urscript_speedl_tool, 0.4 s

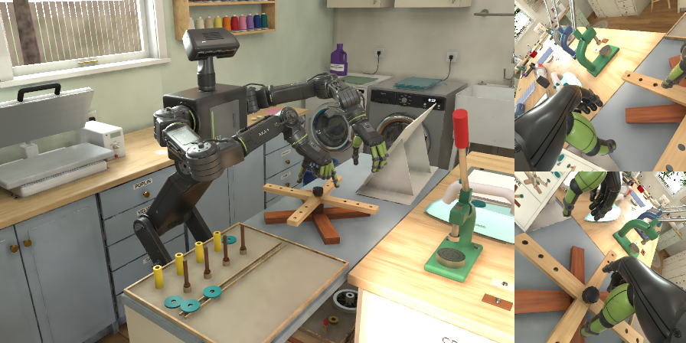R 180 539 1282, -1 100 -1, 94 0 -34, 72, tips 15 -12 123, 16 106 124, 6 44 76, -10 40 66, -21 39 59. L 341 508 1347, 0 100 0, -57 0 82, 65, tips 15 -7 125, 21 -86 125, 4 -86 126, -12 -87 122, -27 -89 109. Base. Camera 663, -1 36 93, 100 2 0

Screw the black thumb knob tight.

speedl(in_tool([0.002, 0.000, 0.003, 0.00, 0.00, -0.02]), a=5) # right
rq_move(122) # right
set_thumb([0.000, 0.043, 0.005]) # right
set_index([-0.001, -0.027, 0.006]) # right
set_middle([0.000, 0.000, 0.000]) # right
set_ring([0.000, 0.000, 0.000]) # right
set_little([0.000, 0.000, 0.000]) # right
speedl(in_tool([0.000, 0.000, 0.000, 0.00, 0.00, 0.00]), a=5) # left
rq_move(82) # left
set_thumb([0.000, 0.000, 0.000]) # left
set_index([0.000, 0.000, 0.000]) # left
set_middle([0.000, 0.000, 0.000]) # left
set_ring([0.000, 0.000, 0.000]) # left
set_little([0.000, 0.000, 0.000]) # left
set_base([0.000, 0.000, 0.000])
